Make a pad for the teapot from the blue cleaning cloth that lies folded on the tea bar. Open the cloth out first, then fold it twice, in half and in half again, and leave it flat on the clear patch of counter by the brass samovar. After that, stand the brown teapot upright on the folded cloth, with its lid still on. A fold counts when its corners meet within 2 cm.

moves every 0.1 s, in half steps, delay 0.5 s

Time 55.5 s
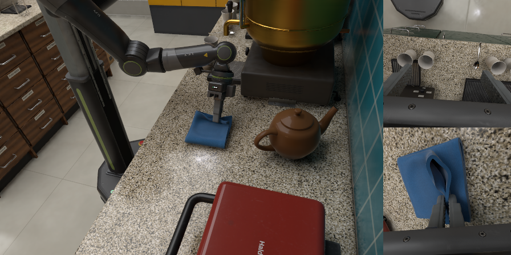C543 R505657429480587455537550579006e443610461 L493578567500600500533500594110e465467605

hold
hold
hold
hold
hold
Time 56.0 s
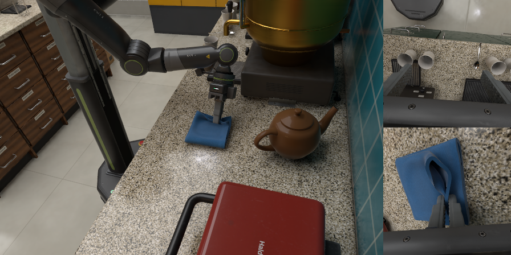C543 R505657429479586454536550578006e443609461 L493578568500600500533500594110e465467605

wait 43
R496500499500500500514
hold
R496498499
hold
R498498498
R495498495
R498492498500500500507
R504480514
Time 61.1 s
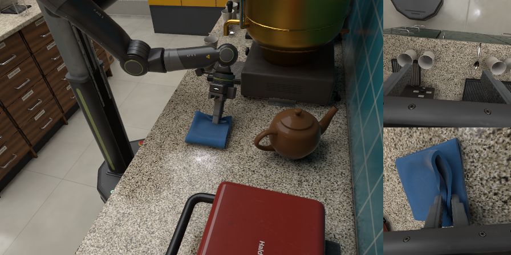C543 R505657429479586455536550578019e443609461 L493578568500600500533500594110e465467605

R509468525504500498504
R509458525509500493500
R506452517517500490500
R501452506522500485500
R498456496524498485500
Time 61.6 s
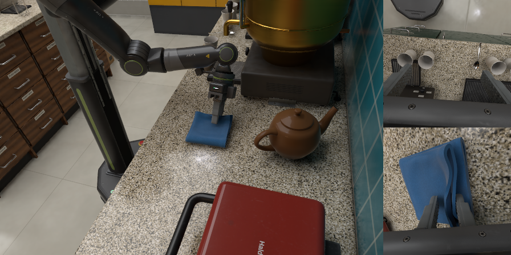C543 R505656429478586454536550578026e443610461 L493578567500600500533500594110e465467605

R495464495521498487500
R496474499515500490500
hold
R498496500
hold
